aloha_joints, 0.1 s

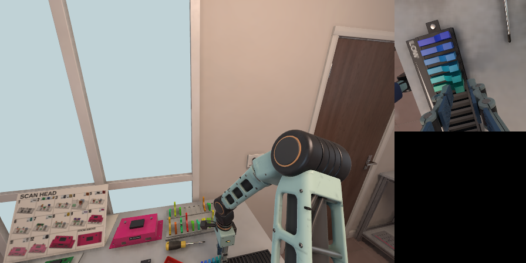R joints 44 32 38 129 -40 31 -64, 392 -65 71, 0 0 -100, 100 -1 0, 27. Torso joints 453. Base. Camera 12 117 757, 94 -18 -28, -19 -98 0
[0.765, 0.565, 0.669, 2.249, -0.695, 0.543, -1.111, 0.20, 0.453, 0.000, 0.000, 0.000]

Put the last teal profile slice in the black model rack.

[0.793, 0.538, 0.704, 2.248, -0.660, 0.570, -1.139, 0.20, 0.453, 0.000, 0.000, 0.000]
